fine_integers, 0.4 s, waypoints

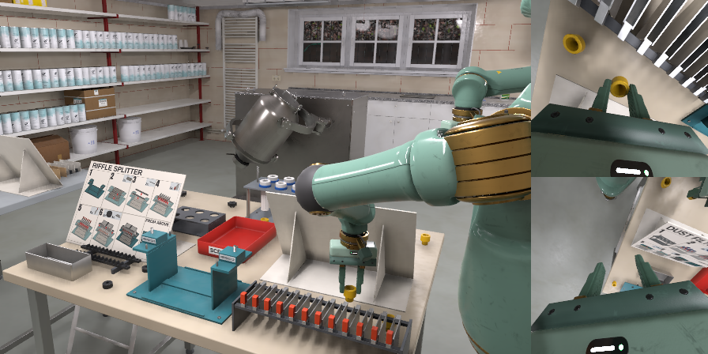R 388 -260 372, 0 0 -100, 42 91 0, 54. L 453 42 87, 1 0 -100, 64 77 0, 30. Base. Camera -275 786 663, 80 -53 -27, -55 -83 1
38818,-26020,37242,6820,30654,-21,5378,45298,4188,8709,10582,29526,19,2993,0,0,0

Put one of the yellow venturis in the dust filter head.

38800,-25992,37259,6820,30650,-27,5377,45072,5557,23387,10224,29743,-48,2638,-2,28,-2
